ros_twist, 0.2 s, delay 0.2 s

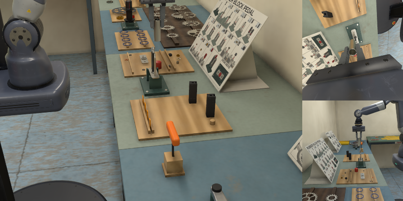R 493 -5 1094, 0 -1 -100, -100 0 0, 22. Base. Camera 295 -1205 1456, 13 87 -47, 99 -15 -2

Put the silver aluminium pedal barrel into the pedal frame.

twist: {linear: {x: -0.013, y: 0.033, z: -0.009}, angular: {x: 0.00, y: 0.00, z: 0.00}}
gripper: {position: 0.018}
cmd_vel: {linear: {x: 0.000, y: 0.000}, angular: {z: 0.00}}
